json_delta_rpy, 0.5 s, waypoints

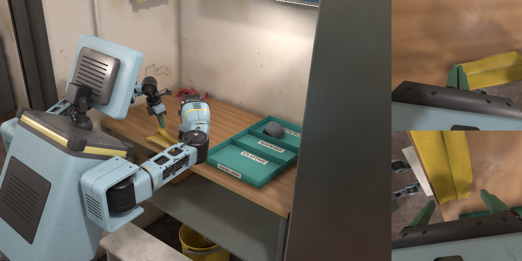R 618 -51 40, -4 0 -100, 100 0 -4, 108. L 655 165 60, 22 -12 -97, -39 -92 3, 2. Base. Camera -555 -1113 969, 66 58 -47, 66 -75 0

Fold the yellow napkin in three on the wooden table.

{"right": {"position": {"x": 0.0, "y": 0.0, "z": 0.1}}, "left": {"position": {"x": -2.1, "y": 0.9, "z": 4.4}, "rotation": {"roll": -1.2, "pitch": -1.3, "yaw": -1.1}, "grip": 0.01}, "base": {"forward": 0.0, "left": 0.2, "turn_left": 0.0}}
